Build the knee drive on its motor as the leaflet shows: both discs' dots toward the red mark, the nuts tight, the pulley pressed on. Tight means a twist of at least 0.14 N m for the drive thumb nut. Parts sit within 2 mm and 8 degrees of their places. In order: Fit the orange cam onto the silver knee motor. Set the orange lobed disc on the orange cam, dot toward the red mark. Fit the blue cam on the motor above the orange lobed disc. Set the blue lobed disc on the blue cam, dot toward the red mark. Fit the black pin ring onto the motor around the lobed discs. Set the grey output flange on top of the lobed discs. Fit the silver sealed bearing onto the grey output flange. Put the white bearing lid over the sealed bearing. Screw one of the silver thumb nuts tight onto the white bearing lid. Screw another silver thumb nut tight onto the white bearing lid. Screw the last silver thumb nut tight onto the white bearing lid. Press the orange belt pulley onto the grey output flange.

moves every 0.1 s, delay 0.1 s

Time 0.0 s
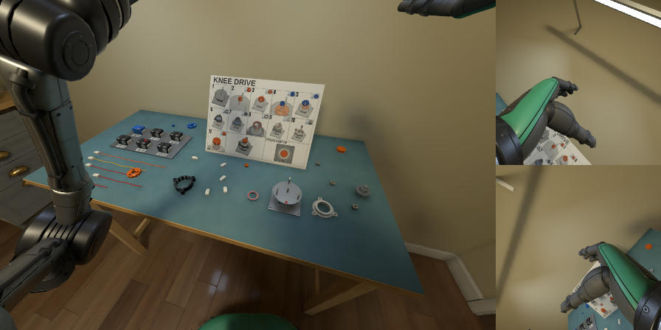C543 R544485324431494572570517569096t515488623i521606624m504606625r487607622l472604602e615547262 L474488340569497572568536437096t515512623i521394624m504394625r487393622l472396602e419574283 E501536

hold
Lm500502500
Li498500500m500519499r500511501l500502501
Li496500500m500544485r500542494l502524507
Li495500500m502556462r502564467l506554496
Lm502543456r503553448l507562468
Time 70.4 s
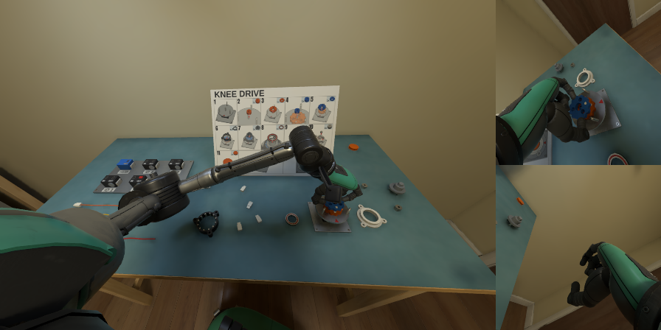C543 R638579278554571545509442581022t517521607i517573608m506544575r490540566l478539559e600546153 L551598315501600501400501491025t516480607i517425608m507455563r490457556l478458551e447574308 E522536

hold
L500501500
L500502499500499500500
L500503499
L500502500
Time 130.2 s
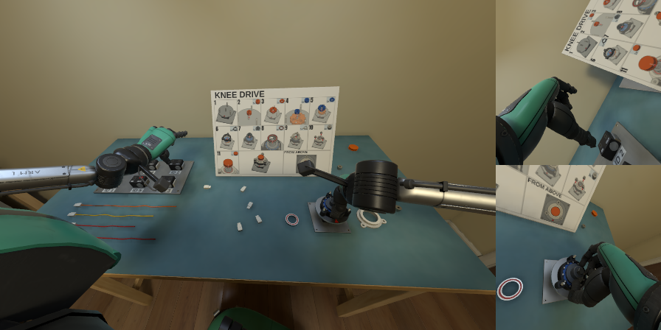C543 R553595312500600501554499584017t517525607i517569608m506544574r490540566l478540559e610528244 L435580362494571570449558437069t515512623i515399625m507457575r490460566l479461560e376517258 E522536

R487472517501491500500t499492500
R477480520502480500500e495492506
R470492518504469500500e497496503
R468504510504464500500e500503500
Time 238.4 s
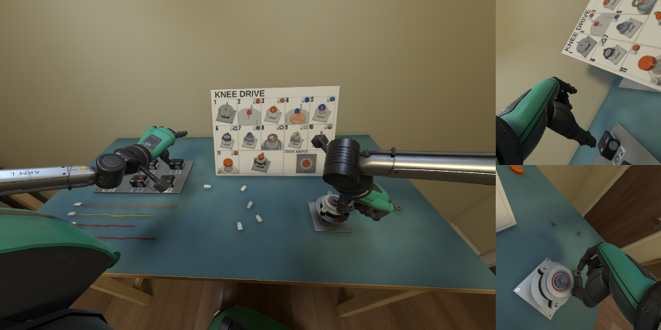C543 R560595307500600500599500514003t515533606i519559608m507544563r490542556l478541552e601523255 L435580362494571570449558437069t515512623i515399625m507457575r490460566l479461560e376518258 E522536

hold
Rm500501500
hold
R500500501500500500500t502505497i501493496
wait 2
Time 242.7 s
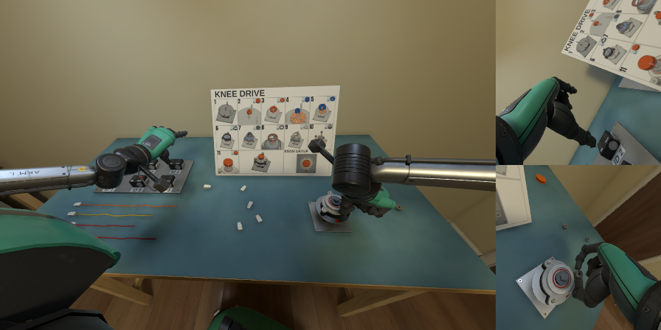C543 R561595308500600499590500543005t513531607i524559608m507543566r490541558l479541553e605522250 L435580362494571570449558437069t515512623i515399625m507457575r490460566l479461560e376518258 E522536

R502500502500441501500t502500498m500500504e530500449
R502500502501442501500t502501498i498502500
R501499502501447501500r500499502
R501499502501452501500i499500500l501499501e510497470 Le500499500
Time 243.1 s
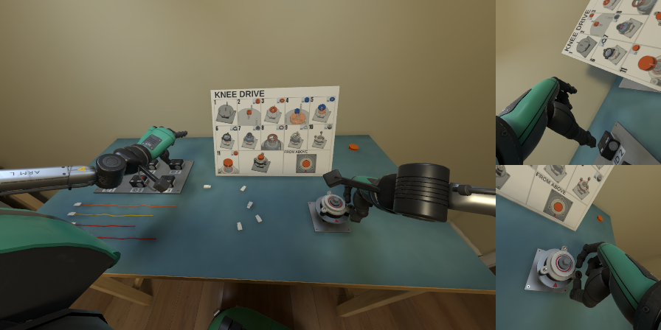C543 R561595308500600499537501593009t515528607i524562608m507543569r490541560l478540555e616521231 L435580362494571570449558437069t515512623i515399625m507457575r490460566l479461560e376518258 E522536

R500499502501462502500t501500500i495497500m499500505r500499506l501499505
Rt501504499i496496499m499500504r499500504l500499504
R498501499500503500500t502512495i499490495m500500501r499501501l500500501
R499501498499527499500t503521490i503484490m500500497r500500497l500500497
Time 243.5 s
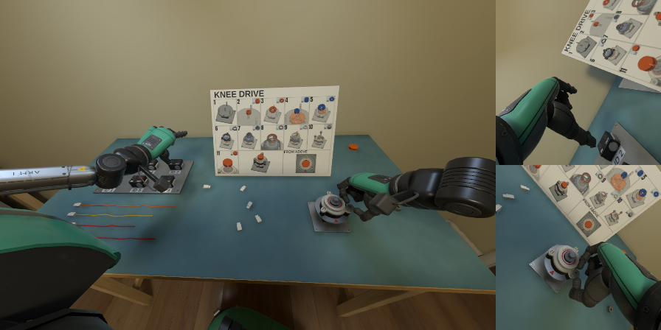C543 R561595309500600500476500597008t517529606i519561607m506543573r490540565l479539559e618520222 L435580362494571570449558437069t515512623i515399625m507457575r490460566l479461560e376518258 E522536

R499499499500543499500t504523488i503483489r500500497
R499499500501553499500t504521489i503485490m500500497r500500497l501501498
R498499500501557499500t504522488i504483489m500500497r500500497l501501498e481498545
R498499501501558499500t504520489i503484490m500500497l501501498
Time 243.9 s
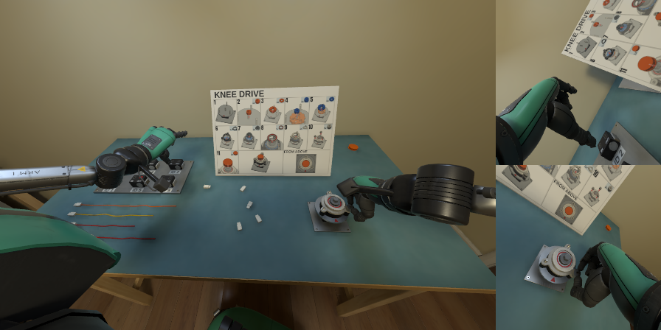C542 R561595308500600499528501596003t516532606i519558606m506543570r490540562l479540556e616521231 L435579362494571570449558437069t515512623i515399625m507457575r490460566l479461560e376518259 E522536

R498500502501558498500t504517490i503485491m500500497r500500497l500500498e469501551
R498500502500558498500t504515492i503487493m500500497l500500498
R498500503500554498500t504513493i502489494m500500497r500501497l500500498e469507539
R499500503500535499500t504511494i502491494m500500497l500501498
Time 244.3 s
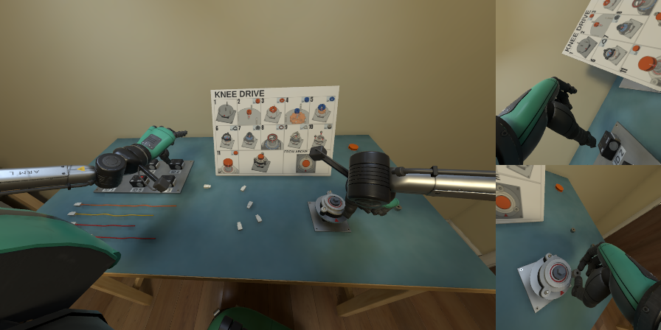C542 R561595307499600500590501543003t515533606i518559607m506543566r490540559l479540553e605522250 L435579362494571570449558437069t515512623i515399625m507457575r490460566l479461560e376517259 E522536

Rt505509495i502492495m500501498
R500500504t505507496i501493496r500501499l500501499
Ri501494497m500502499
Rt505506497r499501499
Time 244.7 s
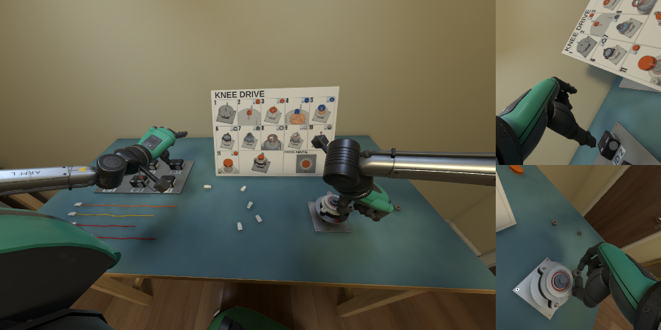C542 R560595307499600500599501514003t514533606i518559607m506544563r490541557l478541552e601524256 L435580362494571570449558437069t515512623i515399625m507457575r490460566l479461560e376518259 E522536

Rr499501499
hold
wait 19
R500500501500500500500
hold
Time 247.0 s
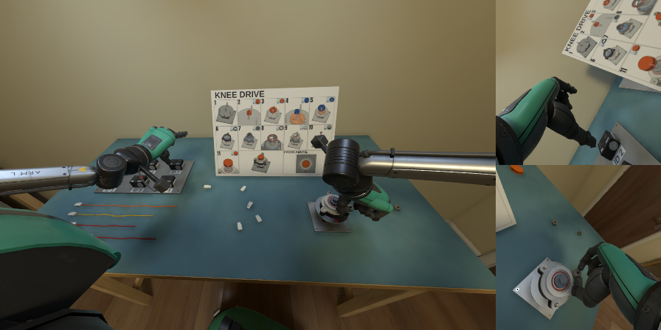C542 R560595307499600499599501514004t515533606i518559607m506546563r490542556l478542551e601524256 L435580362494571570449558437069t515512623i515399625m507457575r490460566l479461560e376518259 E522536

hold
hold
R500500500500500500500
Ri501493496r500501500
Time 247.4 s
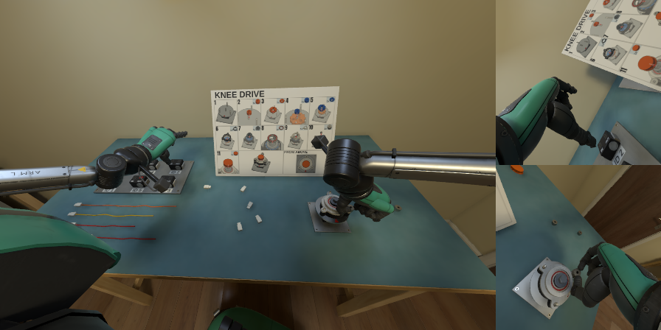C542 R560595306499600499599501515004t517533606i518559607m506546563r490542556l478542551e601523255 L435580362494571570449558437069t515512623i515399625m507457575r490460566l479461560e376518259 E522536

hold
hold
R500500500
hold
hold
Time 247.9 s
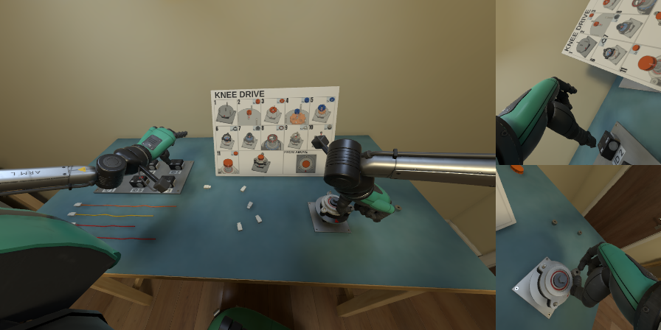C543 R560595306499600499599501515004t517533606i518559607m506546563r490543556l478542551e601524255 L435580362494571570449558437069t515512623i515399625m507457575r490460566l479461560e376518259 E522536

hold
hold
R500499503500502500500t501503499i501496498
R501499506501500499500t499500500i500499500
R502499507501480499500t500499500i500501500
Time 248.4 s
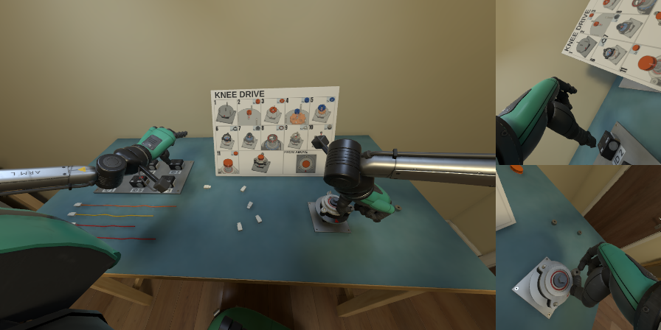C543 R560595306499600499599501514004t517533606i518559607m506546563r490543556l478542551e601524255 L435580362494571570449558437069t515512623i515399625m507457575r490460566l479461560e376518259 E522536

R503500506500456500500t501498500i500502500e521490474
R504501503500444501500i500502500e530491460
R504501502500441501500e531495453
R503501502500440501500t500500499e530502449
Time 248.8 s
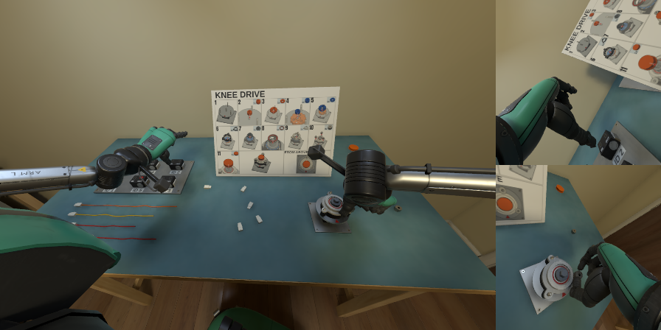C543 R561595308500600499579501561008t517530607i518561607m506546563r490543556l478542551e608521246 L435580362494571570449558437069t515512623i515399625m507457575r490460566l479461560e377518258 E522536

R503500502501441501500
R503501502501447501500e518504458
R502499503501452501500t498501499e509495470 Le499498500
R501499502501462501500t499502499m500498512r500497510l501497508
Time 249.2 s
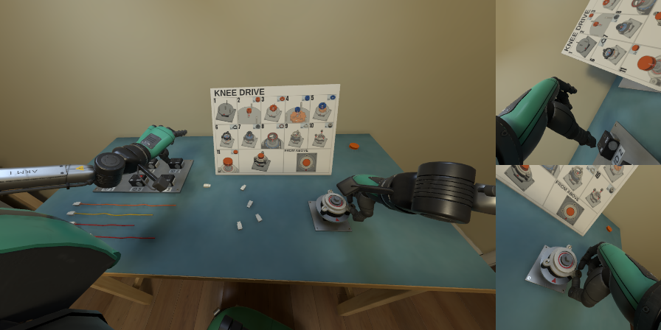C543 R561595308500600499509501600009t519529607i518561607m506546563r490543556l478542551e617521227 L435579362494571570449558437069t515512623i515399625m507457575r490460566l479461560e376517258 E522536

R501499502t500509496i501493497m500498510r500497509l501498507
R500499501500503501500t501517492i503485492m500499506r500499505l501499504
R500500500500527500500t502524487i504480487m500500497r500501497l500501498
R499499500500544500500t502521489i502485491m500500497r500500497
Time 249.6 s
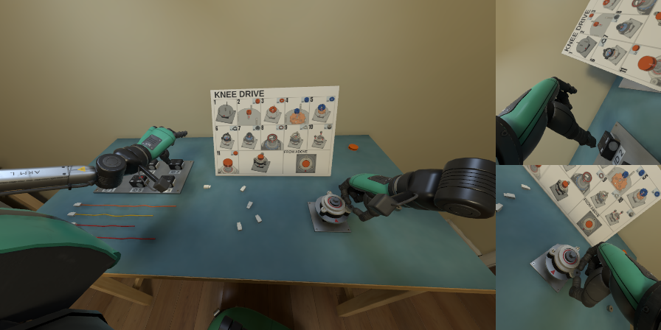C543 R561595309500600499479501598004t518531606i519558606m506543572r490540564l479539558e618521223 L435580362494571570449558437069t515512623i515399625m507457575r490460566l479461560e376518258 E522536

R499499500501553500500i501484491m500500497r500500497l500500498
R499499500501556499500t505519489i502485491m500500497r500501497l500501498e480497545
R499500501501557499500t505517491i502487492r500501497
R498500502500558499500t504514492i501489493m500500497r500501497l500501498e470500550
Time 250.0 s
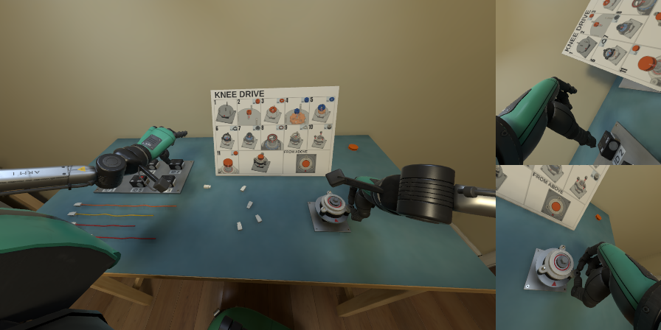C542 R561595308499600500548501588003t515532607i519558607m506544568r490541560l478540554e614521235 L435579362494571570449558437069t515512623i515399625m507457575r490460566l479461560e376518259 E522536

R499500502500558499500t504512494i502492495m500500497r500501497l500501498
R498500503500555498500t503508496i501494497m500500498r500501498e470509539
R499500503499536498500t501503499i500498499m500500501r500500501l500500501
R500500504499512499500t501499500i500500499m500500502
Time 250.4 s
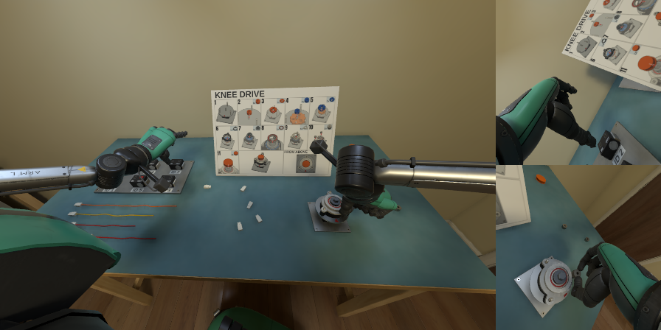C542 R561595307499600500597501525003t515533607i518558607m506544564r490542557l478542552e603523253 L435580362494571570449558437069t515512623i515399625m507457575r490460566l479461560e376518259 E522536

R502500504500481500500t501498500i500501500
R503500503500456501500t501497501i500501500e522491473
R503500502500444501500t501498500i500502500
R503500502501442500500e530494454
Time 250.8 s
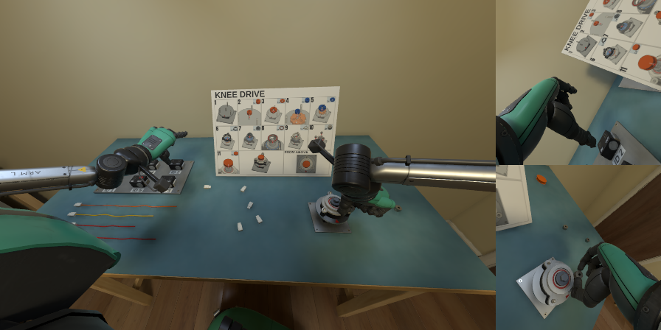C543 R561595308499600499590501543006t515530607i518560607m506543566r490542558l478541553e605522250 L435580362494571570449558437069t515512623i515399625m507457575r490460566l479461560e376518258 E522536

R503500502501441500500t500499499
R502500502500441501500
R502500502500447501500t499501498e518504457 Le500500499
R502500502501452501500e509495470 Le500500499
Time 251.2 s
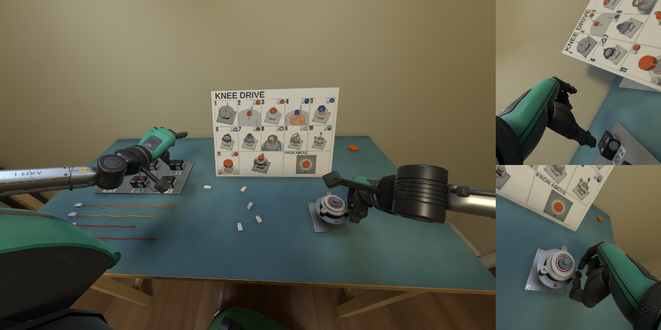C542 R561596309501600498527501596009t516528607i518561607m506544566r490542558l478541553e616522231 L435580362494571570449558437069t515512623i515399625m507457575r490460566l479461560e376518259 E522536

R501499502501462502500t502502499m500500508r500498508l501498506
Rt503508497i501493497m500500507r500499506l501498505
R500499500501504501500t503516493i502486492m500500503r500500503l501499502
R500500499500527500500t503523487i504480487m500500497r500500497l501500498
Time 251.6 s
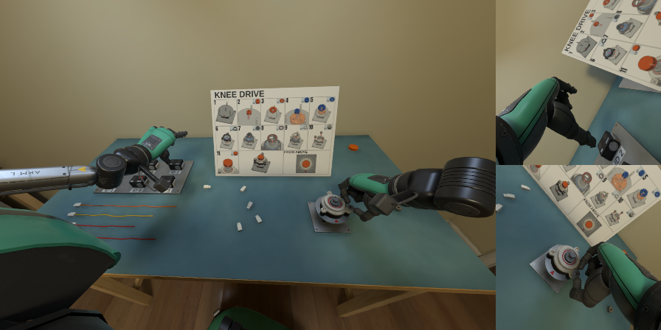C543 R561595309500600499476501597008t516529606i518561607m506543570r490540562l478540556e618520223 L435580362494571570449558437069t515512623i515399625m507457575r490460566l479461560e376518258 E522536

R499500499500543499500t503521489i503485491r500500497
R498499500501552499500m500500497r500500497l501500498
R498500500501557499500t503519490i503485492m500500497r500500497l500500498e480497546
R498500501501558499500t504517490i503486492m500500497l500500498
